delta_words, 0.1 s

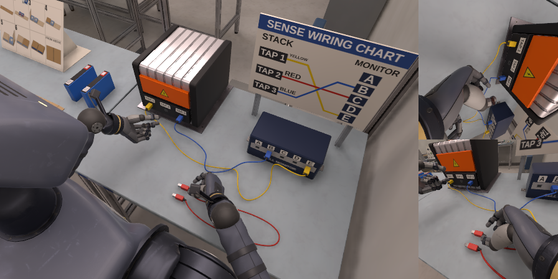R -46 797 404, -63 73 27, 39 0 92, 12, tips 15 28 124, 15 67 125, 6 43 74, -10 40 66, -22 39 59. L -177 702 600, 90 15 40, 24 -96 -17, 14, tips 15 -27 124, 15 -67 125, 6 -44 75, -10 -40 66, -22 -39 59. Base. Camera 1692, 0 80 60, 100 -1 0

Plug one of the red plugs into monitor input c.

R left 12 down 12 away 5 tipaway 0 open 1t500500500i500500500m500500500r500500499l501500500 L right 0 tipaway 0 open 1t500500500i500499500m500500500r500500499l501500500 B500500500
